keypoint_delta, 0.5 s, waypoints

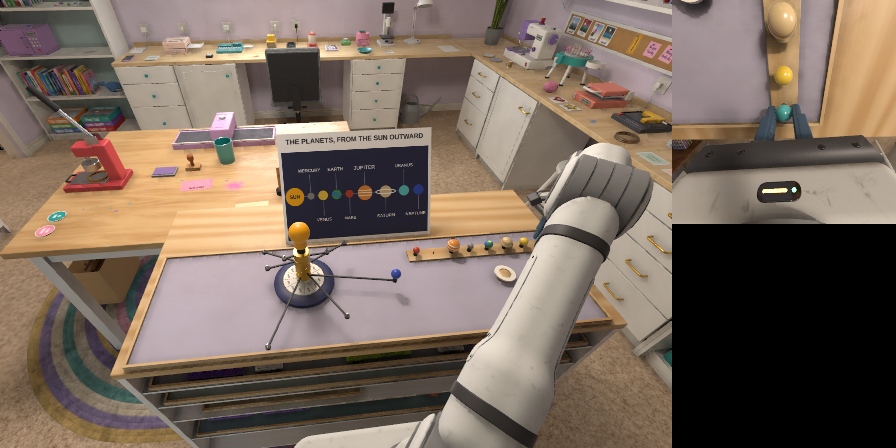R 563 618 615, 0 100 0, -17 0 99, 22. Base. Camera 658, 0 67 74, 100 0 0

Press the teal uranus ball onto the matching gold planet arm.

R500470499499500508501500496 B500500500
